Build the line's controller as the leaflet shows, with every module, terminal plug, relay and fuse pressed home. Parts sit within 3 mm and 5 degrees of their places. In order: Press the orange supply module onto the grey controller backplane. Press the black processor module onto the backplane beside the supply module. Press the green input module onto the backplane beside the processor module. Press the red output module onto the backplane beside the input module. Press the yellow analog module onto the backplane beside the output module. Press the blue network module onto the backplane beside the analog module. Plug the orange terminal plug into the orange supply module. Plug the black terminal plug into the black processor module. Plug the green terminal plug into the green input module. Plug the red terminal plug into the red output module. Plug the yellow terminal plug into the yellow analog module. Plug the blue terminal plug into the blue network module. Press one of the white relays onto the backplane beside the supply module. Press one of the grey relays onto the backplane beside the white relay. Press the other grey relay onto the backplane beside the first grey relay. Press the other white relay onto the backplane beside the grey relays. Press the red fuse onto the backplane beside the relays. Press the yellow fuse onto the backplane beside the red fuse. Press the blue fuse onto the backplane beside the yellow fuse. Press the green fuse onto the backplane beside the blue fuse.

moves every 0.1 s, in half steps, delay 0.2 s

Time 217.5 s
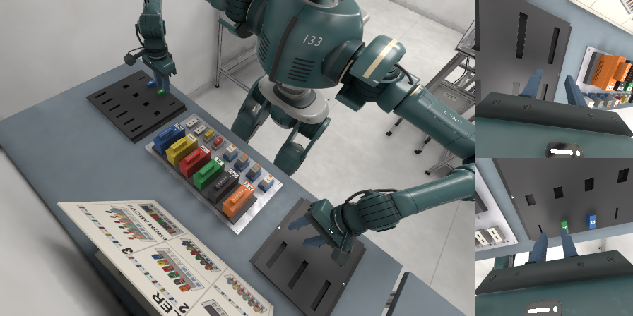C557 R453653421500600500426500568027e451591496 L559652294458591504431465564046e651593318

R459528542
R474542525501500502497
R487546512
R497538503
R500526500
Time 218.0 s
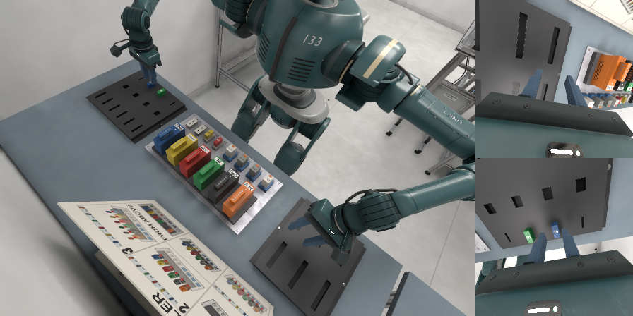C557 R440659434500600500426500567029e459593506 L559652294458591504431465564046e651593318

R500514500
R500506500
hold
hold
R500500500500500500472
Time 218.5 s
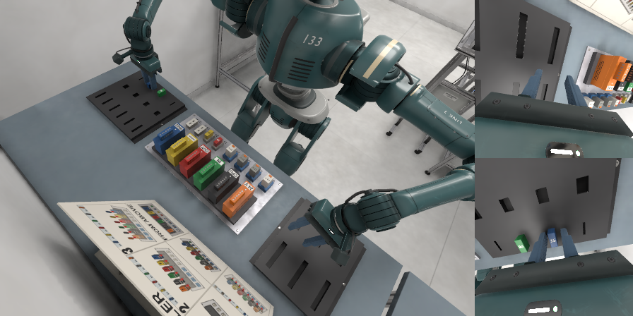C557 R439665435499600500426500567028e458593506 L559652294458591504431465564046e651593318

hold
hold
hold
hold
hold
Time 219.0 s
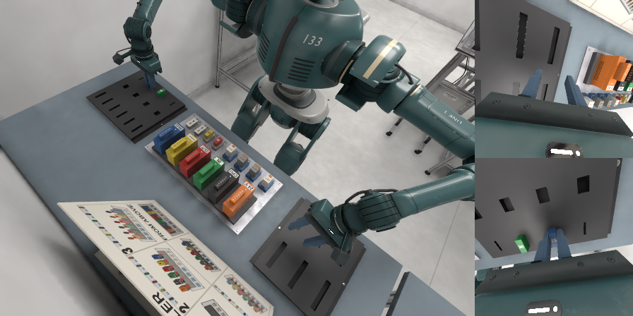C557 R439665435500600500426500567013e458593506 L559652294458591504431465564046e651593318

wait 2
R500494500
R500488500e503508503
R500476500
R500464500
R505452494
R512446486
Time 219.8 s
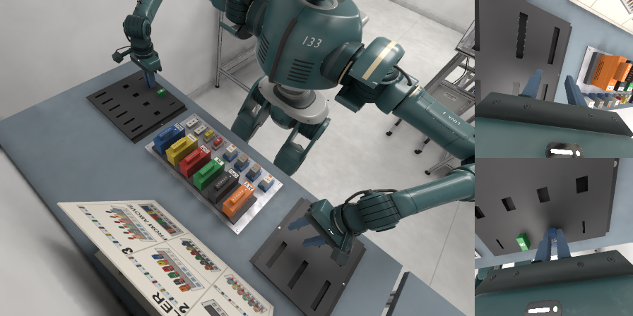C557 R439663435499600500426500568012e459594506 L559653294458591504431465564046e651594318

R534458467
R553480448
R564494436e458488446
R567498433
R573500431e456482426 Le500498500
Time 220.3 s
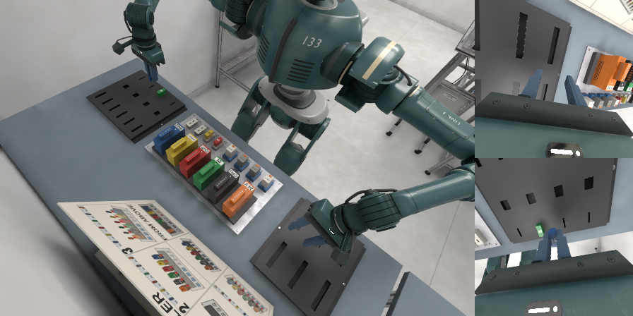C557 R446652428499600500426499568012e456593503 L559652294458591504431465564046e651594318

R573502431
R571498430
R569500431e465484400
R569500431
R569500433
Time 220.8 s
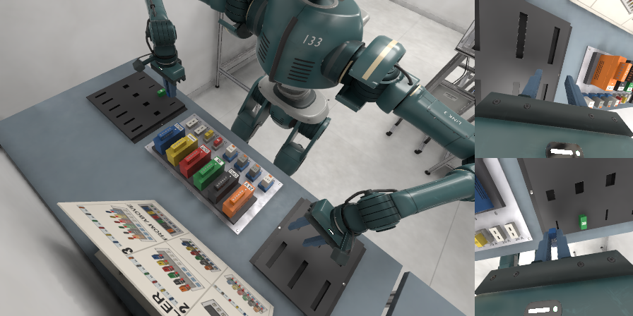C557 R464652410499600500426499567012e444589482 L559653294458591504431465564046e651594318

R570498434
R567500438e495492397
R556508445
R543518455
R527528473
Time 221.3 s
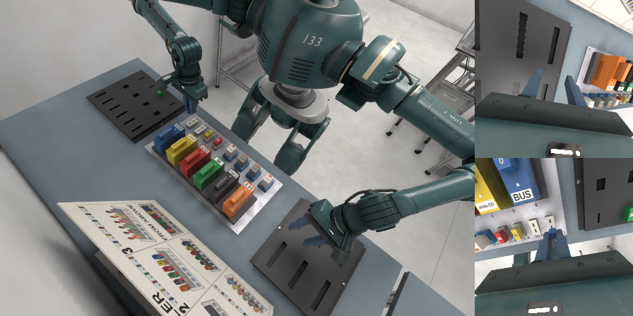C557 R482652393499600500426499567012e439586452 L559652294458591504431465564046e651593318

R513532488
R505526494
R500518500
hold
hold
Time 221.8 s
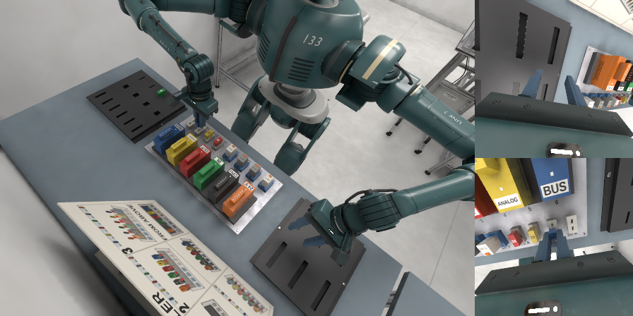C557 R489658386499600500426500567012e440589440 L559652294458591504431465564046e651593318

hold
R499504496
R500508494
R501508496
R500506500
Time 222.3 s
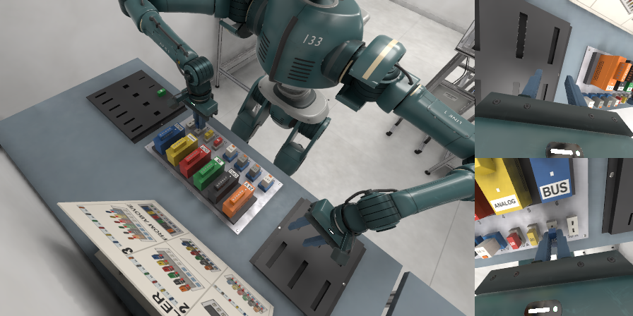C557 R489660385499600500426500567012e440590440 L559652294458591504431465564046e651593318

R500508500
R500508500
R500506500
R500506500
R500508500
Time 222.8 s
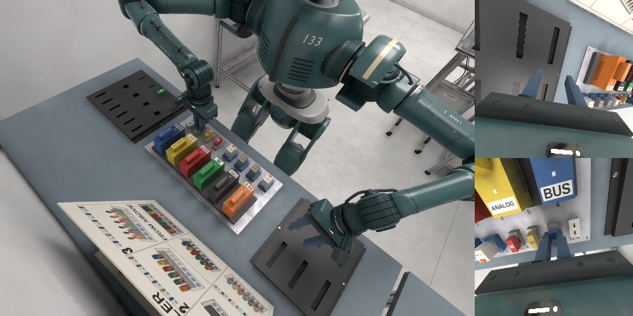C557 R489662385499600500426499567012e440591440 L559652294458591504431465564046e651593318

R500510500
R500512500
R500512500
R500514500
R500514500
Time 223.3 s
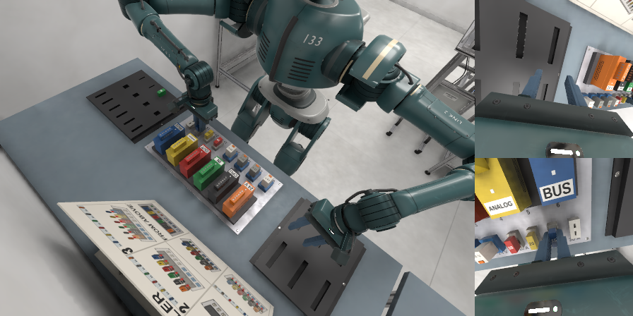C557 R489663385499600500426500567012e440592440 L559652294458591504431465564046e651593318

R500514500
R500514500
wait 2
R500510500
R500504500
R500500500
R500496500
hold
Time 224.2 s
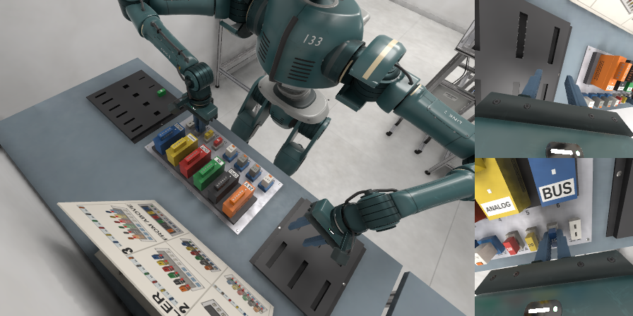C557 R489663385499600500426500567012e440592440 L559653294458591504431465564046e651593318

hold
R499496498500500500514
hold
hold
hold
hold
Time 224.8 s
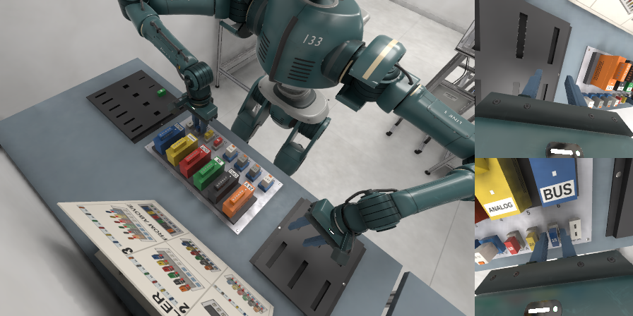C557 R489663385500600500426500568026e440592440 L559652294458591504431465564046e651593318

hold
R501490502
R501480502
R495466506
R489460512
R473466527
R457476543
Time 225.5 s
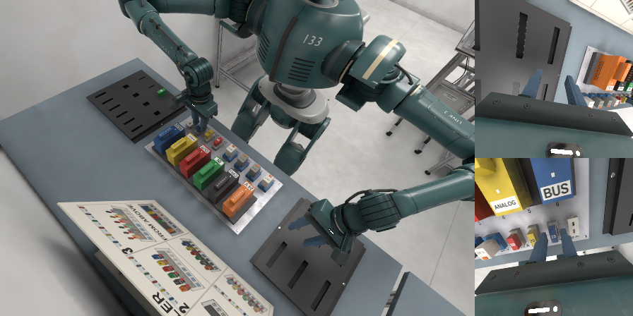C557 R489659386499600500426500568026e440590441 L559652294458591504431465564046e651593318

R443488559e497490597
R431496569500500500505
R429500574
R429502576
R429500574500500500497
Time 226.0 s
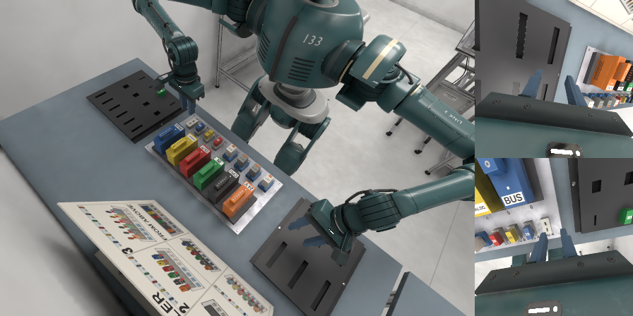C557 R476653398500600499426500568028e439587462 L559652294458591504431465564046e651593318

R428500571
R431502567
R436508564503500501500
R453526550
R470544530
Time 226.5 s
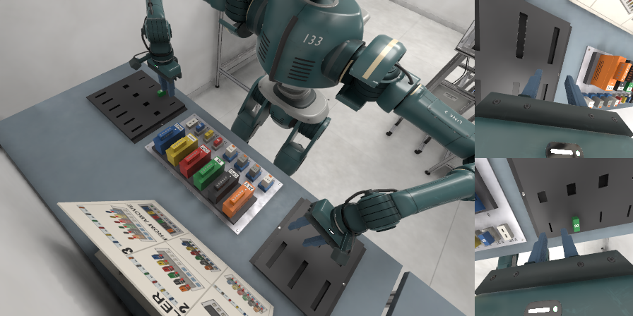C557 R458653417500600499426501567028e449590492 L559652294458591504431465564046e651593318

R487548512
R495540504
R500528500
R500516500
hold
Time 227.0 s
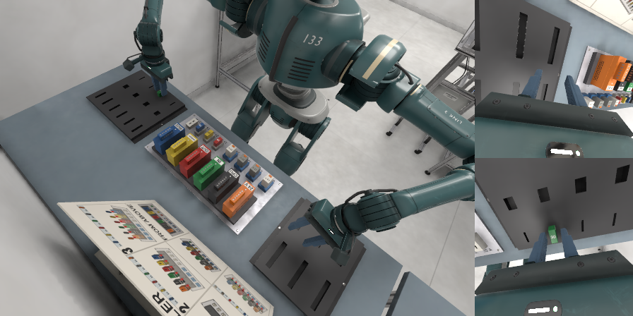C557 R450663425500600500426500567028e452592498 L559652294458591504431465564046e651593318

hold
R500500500500500500472
hold
hold
hold
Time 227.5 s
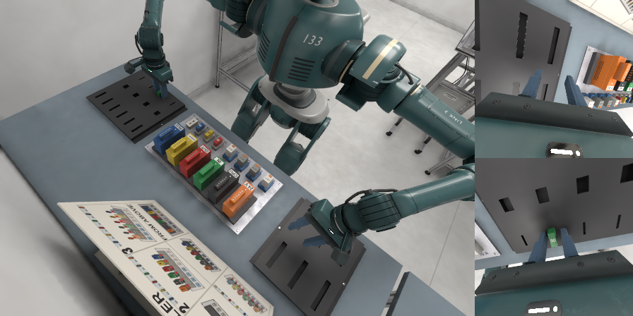C557 R450665425500600500426500567023e452593498 L559652294458591504431465564046e651593318

R500500500
hold
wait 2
R500494500e503512503 Le503512501
R500488500
R500478500
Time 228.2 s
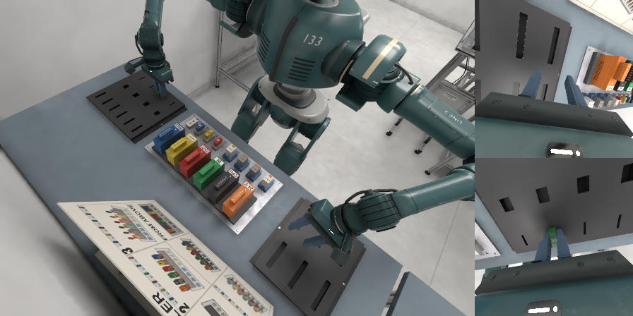C557 R450665425500600500426500567012e452593498 L559652294458591504431465564046e651593318

R499466498
R503456497
R509450489
R527460471
R546474452
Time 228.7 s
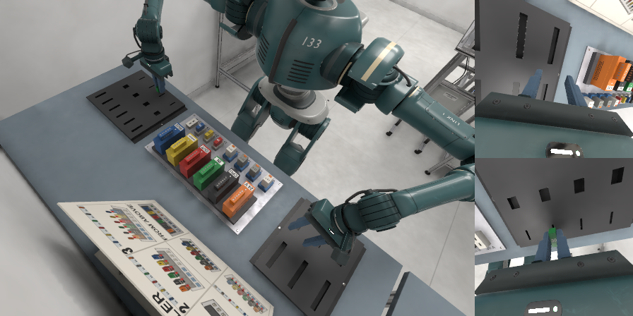C557 R451658424500600500426500567012e453593499 L559652294458591504431465564046e652595318

R557488441
R560496436e462488418
R563502434
R565502434
R562502437
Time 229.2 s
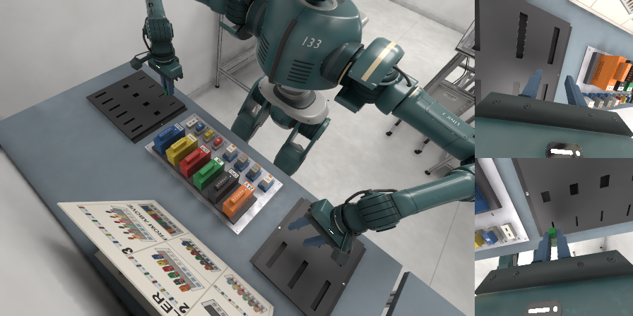C557 R462652412499600500426499567012e445591485 L559652294458591504431465564046e652595318

R558500438
R549510447
R538520461e496502434
R524528476
R511530488
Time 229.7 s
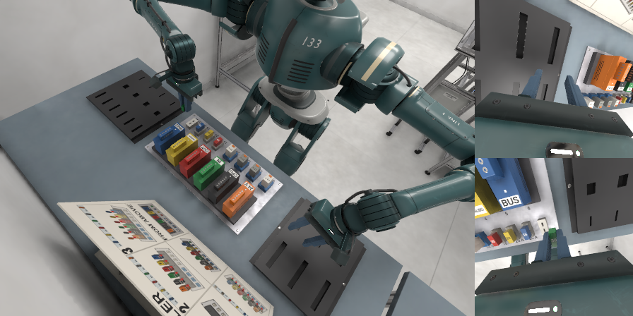C557 R478653396499600500426499567012e439591459 L559652294458591504431465564046e651594318

R503526497
R500516500
R500508500
hold
hold
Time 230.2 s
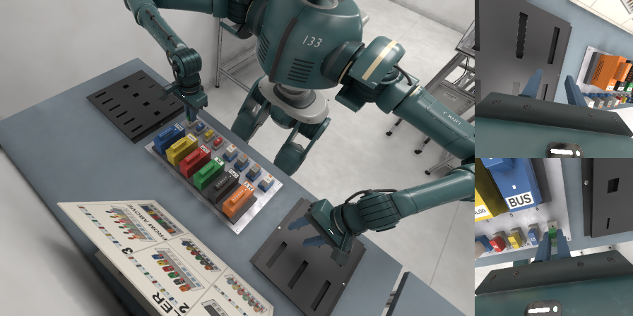C557 R481659392500600500426500567012e439593453 L559653294458591504431465564046e651594318

hold
R500502500
R502504499
R502506499
R500508500
R498508501
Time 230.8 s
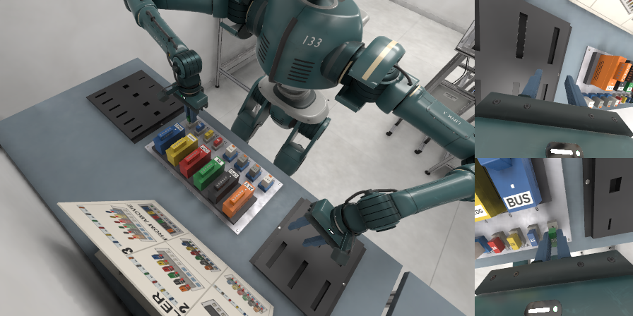C557 R481660392500600500426500567012e439594453 L559652294458591504431465564046e651594318

R498506501
R500506500
R501508502
R501510502
R501510502
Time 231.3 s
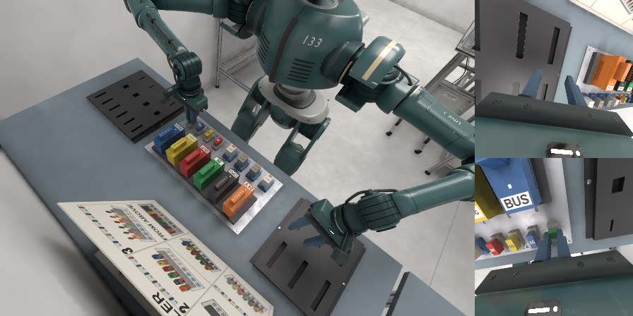C557 R481662392500600500426500567012e439594453 L559652294458591504431465564046e651594318

R501512502
R501512502
R500514500
R498512501
R498512501
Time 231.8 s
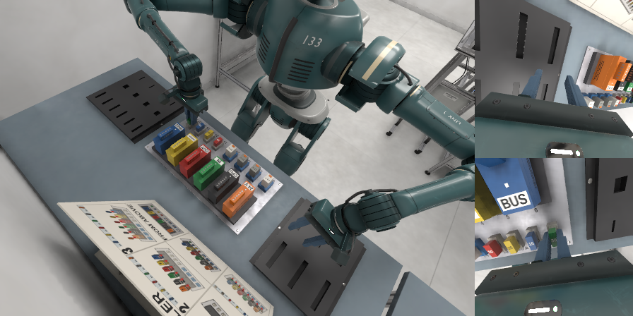C557 R481663392499600500426500567012e439595453 L559652294458591504431465564046e651594318

R500514500
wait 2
R498510501
R498504501
R501500502
R501496502
R501494502
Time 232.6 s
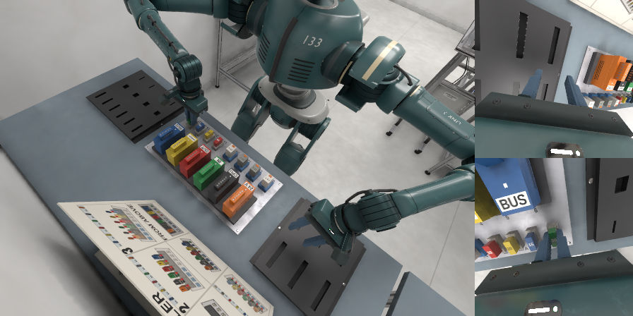C557 R481663392500600500426500567012e439595453 L559653294458591504431465564046e651594318

hold
R501494502500500500500
hold
R499494503500500500515
R499496503500500500514
hold
R500498500
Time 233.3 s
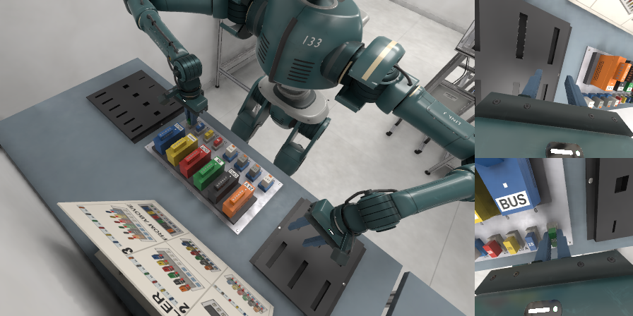C557 R481663392500600499426500568012e439595453 L558652294458591504431465564046e651594318

hold
hold
hold
R499494498 L501494502499500498500
R499484498 L503486501501500496500
R500470500 L503472503500500492500
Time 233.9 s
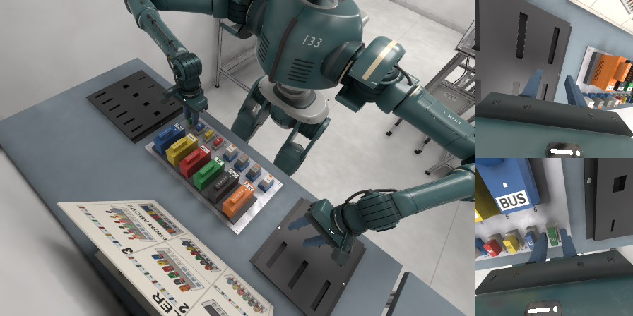C557 R481662393500600500426500568026e439595454 L559652294458591504431465564046e651594318

R500460500 L504464505499500490507
R500448500e500470500 L504458507498502488500e494500495
R500442500500500500517 L504456507500502485513
R497438499 L505456509500502485500
R495440497502500499532 L503454510500502485513
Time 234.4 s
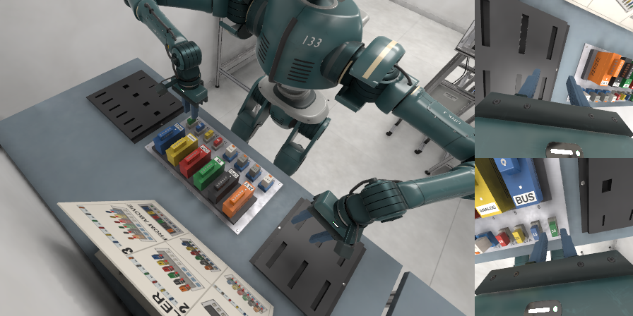C557 R481652392500600499426500568026e439591454 L560644296466594504429472564057e650593317

R492438496 L502456512500502485500
R490438495500500500531 L500458513498500486513
R486440494 L498458515498500486500
R483442493500500500529 L499458517500502485514
R484440490 L498458520500502485500
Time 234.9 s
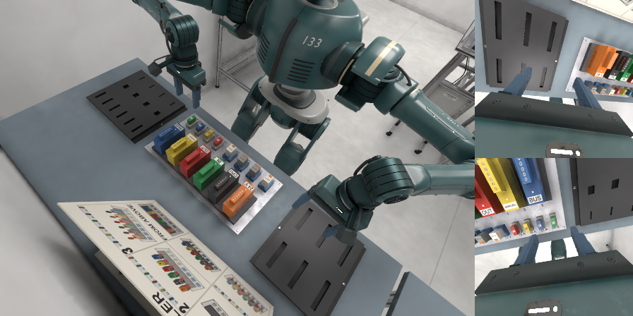C557 R479636392500600499426500568068e439584455 L560632299478598503426482565085e645593313

R484440488500500500528e506470498 L495460518500502485514
R484442488 L494460521500502485500e463480482
R484442488500500500511 L494460521498502486505
R485450492 L496462520498502486500
R487460493 L497468518498502488500
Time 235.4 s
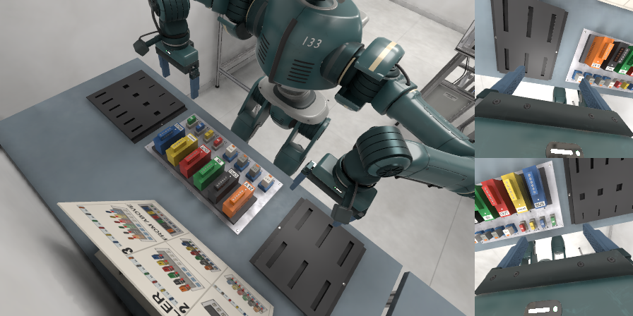C557 R475620389500600499426500568110e441577455 L559621304491600502426492567110e636590308

R492472496 L497478511500500492500
R495482497 L498486507501500496500
R497492499 L499494503
hold
hold
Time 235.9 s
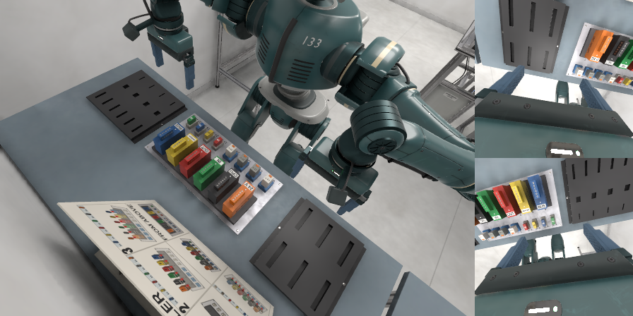C557 R472611388500600499426500568110e441573454 L559614307499600501426499568110e629586305

L500500500
hold
hold
R502502499
hold
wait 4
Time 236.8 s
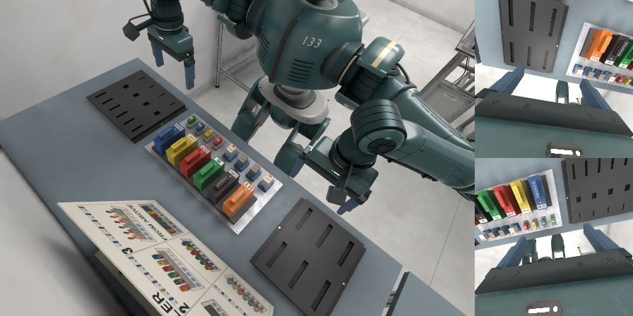C557 R473612388500600499426500567110e441573454 L559614307499600501426498568110e629586305

hold
hold
hold
hold
hold
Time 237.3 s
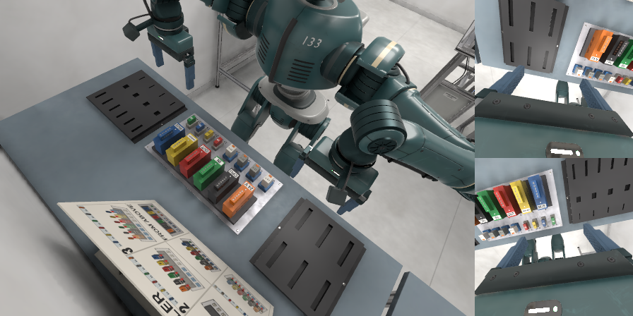C557 R473612388500600499426500567110e441573454 L559614307499600501426498568110e629586305

done
